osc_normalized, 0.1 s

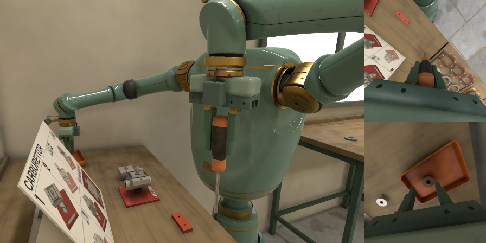R 475 -511 57, 0 0 -100, -39 -92 0, 48. L 369 264 302, 0 1 -100, -34 94 0, 29. Base. Camera 671 564 444, -57 -79 -23, -81 58 3

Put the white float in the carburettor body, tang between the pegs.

[0.006, 0.111, 0.079, -0.001, -0.002, 0.014, 0.12, 0.000, 0.000, 0.000, 0.000, 0.000, 0.000, 1.00, 0.000, 0.000, 0.000]
